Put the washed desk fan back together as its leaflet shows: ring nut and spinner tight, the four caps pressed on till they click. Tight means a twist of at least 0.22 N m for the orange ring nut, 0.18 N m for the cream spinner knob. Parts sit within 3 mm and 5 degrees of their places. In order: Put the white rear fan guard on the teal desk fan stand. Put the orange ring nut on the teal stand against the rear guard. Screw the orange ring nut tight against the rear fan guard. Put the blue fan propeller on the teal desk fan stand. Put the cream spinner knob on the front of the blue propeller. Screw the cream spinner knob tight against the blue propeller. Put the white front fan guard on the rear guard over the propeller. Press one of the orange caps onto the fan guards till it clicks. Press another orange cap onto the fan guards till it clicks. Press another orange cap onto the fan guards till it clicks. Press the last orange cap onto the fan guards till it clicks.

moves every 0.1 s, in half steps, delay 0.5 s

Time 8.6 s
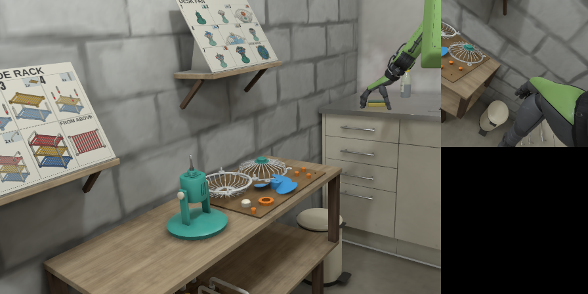C516 R660593681500600500425500566096t515488623i521606624m504606625r487607622e718486647

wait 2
Ri501500500r500489501
Ri502500500m501500500r500458494
Rm502500500r502436467
Rr503449447
Ri501500500r502477457
Rr501496479
Rr500499493
Rt500501500i500499500m500499500r500500495
R511502502503508506500t500509501i500488501m500491500r500501496
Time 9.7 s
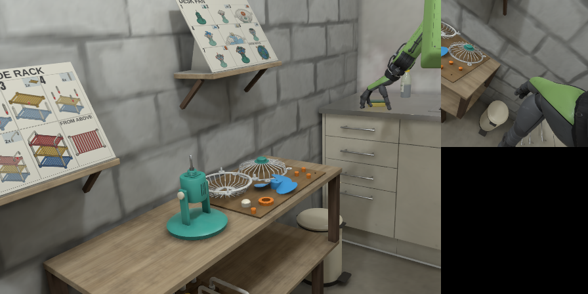C516 R660593681500600500425500566096t515488623i523605624m505606625r488563614e718486647

R529506507506520511500t500511501i500485501m500488500
R547512511512534517500t500515501i500487500m500488500
R556518513515544519500t500513500i500488500m500488500
R556524516515550519500t500513500i500488500m500488500
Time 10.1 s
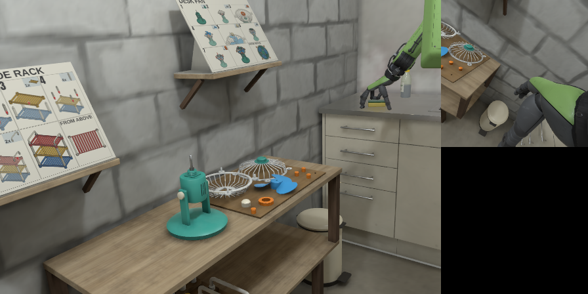C516 R660593681500600500425500566096t515488623i524605624m506606625r490540571e718486647

R546530518513554518500t500514500i500487500m500488500
R536536520512556517500t500513500i500490500m501488500
R526540522508556512500i500495500m501490500
R517544526502556510500t500502500i500497500m500495500
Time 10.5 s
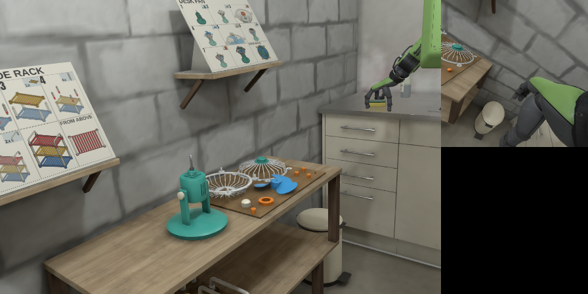C516 R665594683493600505435492576078t515499624i524591625m506595625r490540566e729494642

R510546531497558509500t500498500i500499500m500499500
R504544534493558507500t500506499i500495499m500497499r500500499
R501540534489556506500t500502500i500499500m500498500r500500499
R500536533485556505500t500507499i500497500m500496499
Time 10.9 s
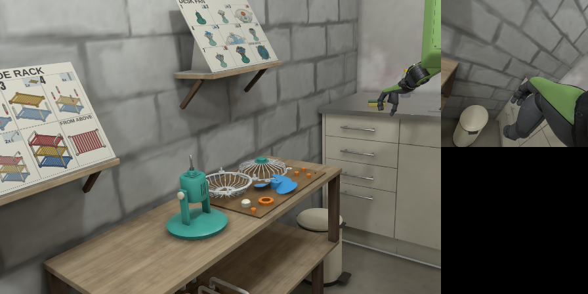C516 R675600687485597519471477593047t515516624i524576625m506580625r490540566e745520625

R498532531483556503500t500498500i500502500m500500501r500500501
R498530528480556504500i500502500m500501500r500500501
R499528524479556505500
R498524520479554505500
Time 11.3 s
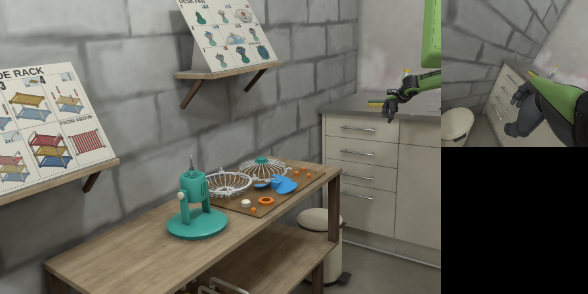C516 R678609692487596524508477597041t515518624i524573625m506575625r490540566e737548613

R498520517479554505500
R499514513483548503500
R499510507486538503500
R500504503492522500500
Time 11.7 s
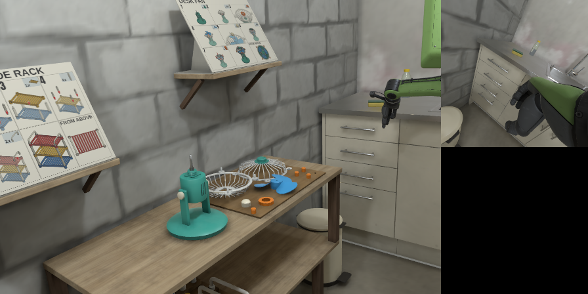C516 R678618699492599515552492585036t515522624i524572625m506573625r490540566e718561615

R501500501497510500500
hold
hold
hold
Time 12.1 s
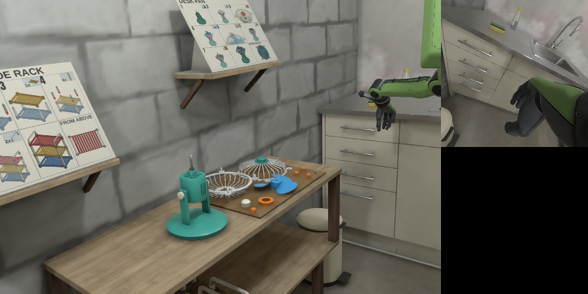C516 R676623702491600503580505559038t515520624i524573625m506573625r490540566e699562622

B497500505
B488500519
R500498497 B477499538
R500496494 B469498554
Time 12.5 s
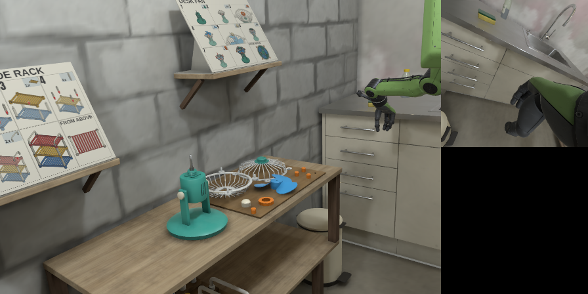C516 R676624702491600500586508550038t515520624i524573625m506573625r490540566e695561625

B464498561
R500498497500498500500 B463498561
B466498555
B474499543
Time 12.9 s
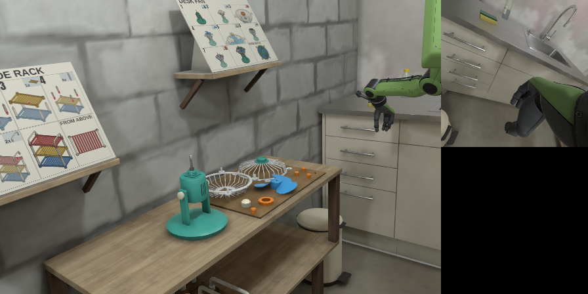C516 R674624702491600500585508552038t515520624i524573625m506573625r490540566e694561624

B485499524
B497500510
R499502504500502500500 B510500509
B523500518
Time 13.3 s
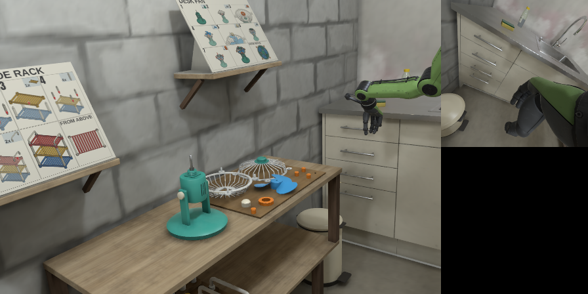C516 R656624690491600498575508566038t515520624i524573625m506573625r490540566e689561618

R493502502 B535501530
B545501540
B554502547
B560503553
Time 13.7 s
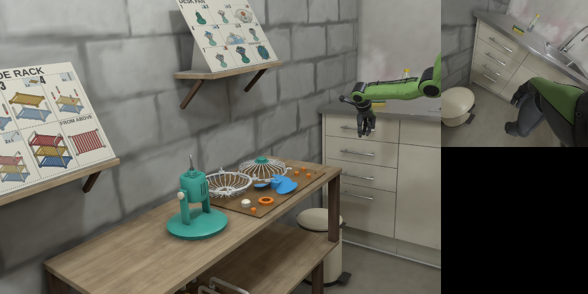C516 R648624684491600498568508573038t515520624i524573625m506573625r490540566e686561615

R497500500500498500500 B565503557
B567503557
B565503556
B562503554
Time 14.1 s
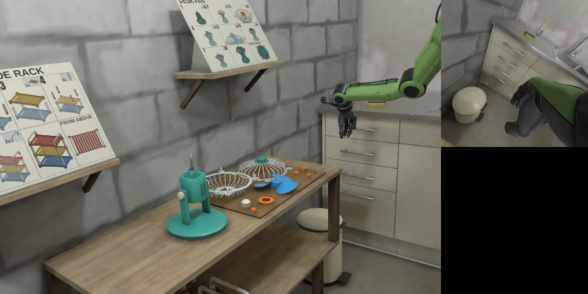C516 R622624686491600497563508577038t515520624i524573625m506573625r490540566e666561619

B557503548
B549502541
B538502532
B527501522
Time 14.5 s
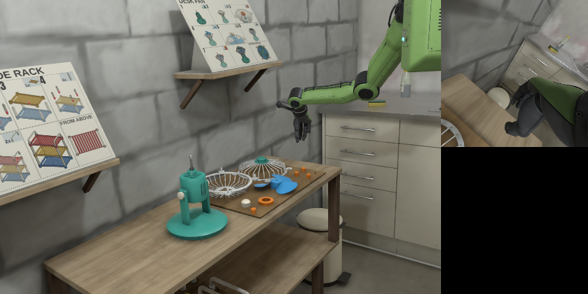C516 R570624683492600495549508587038t515520624i524573625m506573625r490540566e624561624

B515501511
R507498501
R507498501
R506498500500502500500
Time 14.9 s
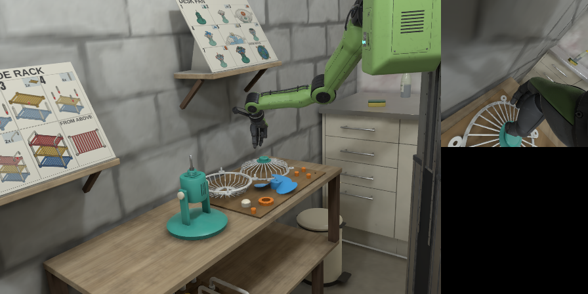C516 R523624672493600494536508593038t515520624i524573625m506573625r490540566e586561623

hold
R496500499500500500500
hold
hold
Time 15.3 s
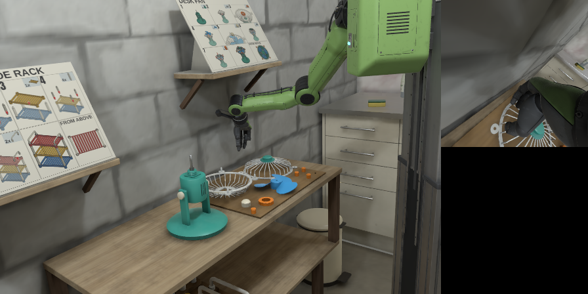C516 R510624668493600494532508594038t515520624i524573625m506573625r490540566e575561621

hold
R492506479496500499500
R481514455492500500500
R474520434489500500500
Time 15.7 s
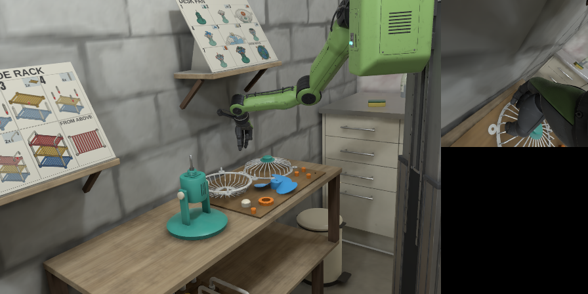C516 R511624668493600494533508594038t515520624i524573625m506573625r490540566e575561621

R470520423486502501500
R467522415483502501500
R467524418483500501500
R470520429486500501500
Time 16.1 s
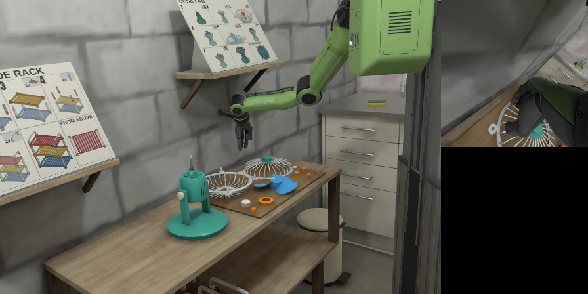C516 R511624668493600494533508594038t515520624i524573625m506573625r490540566e574561621

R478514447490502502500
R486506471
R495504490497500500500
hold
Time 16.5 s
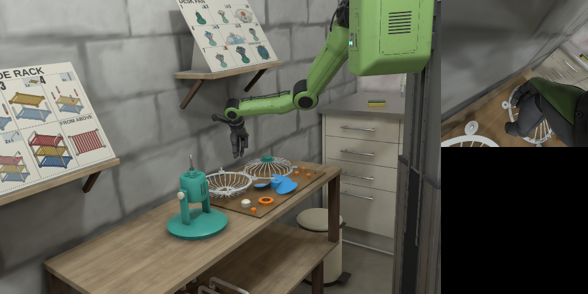C516 R504629651492598483533519592038t515520624i524573625m506573625r490540566e570564613

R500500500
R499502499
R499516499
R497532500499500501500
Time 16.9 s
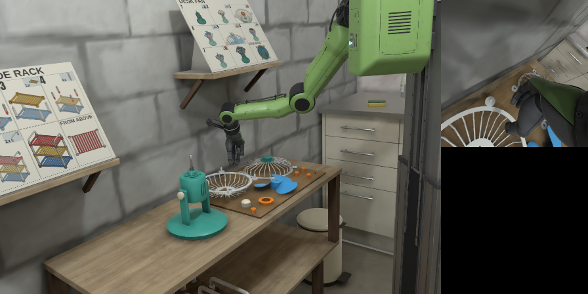C516 R500632640491597476534526591038t515520624i524573625m506573625r490540566e566565608

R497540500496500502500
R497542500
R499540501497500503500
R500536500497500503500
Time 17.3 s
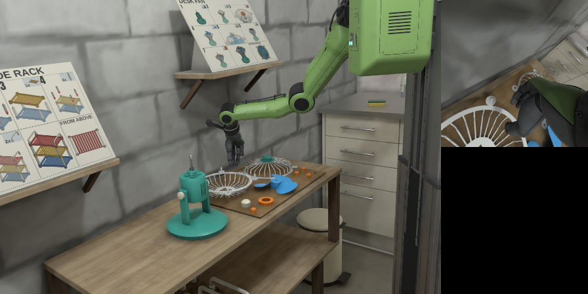C516 R499632639492597475534526590038t515520624i524573625m506573625r490540566e566565608

R501530501
R500522500499500501500
R500512500
hold
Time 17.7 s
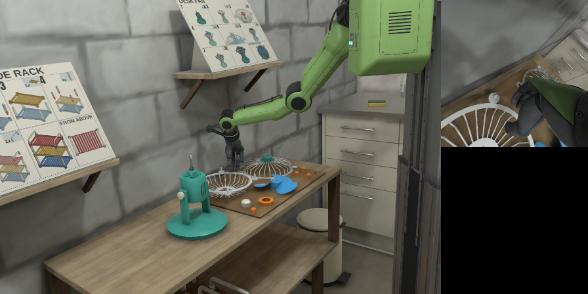C516 R499640639491596473534529590038t515520624i524573625m506573625r490540566e562564606

hold
hold
Rt500503500i500497500m500496500
Rt500504500i500496500
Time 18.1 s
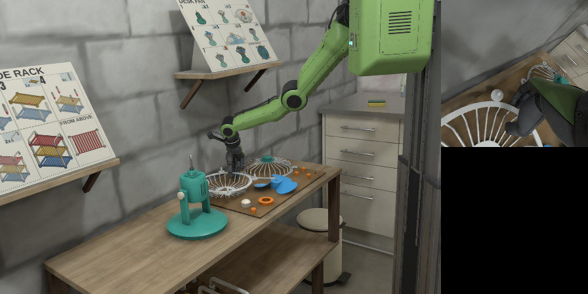C516 R499646639489595471533531589038t515520624i524573625m506573625r490540566e559562605

Ri500496500m500496500
Rt500504500i500496500m500496500
Ri500496500m500496500
Rt500503500i500496500m500496500
Rt500503500i500496500m500496500
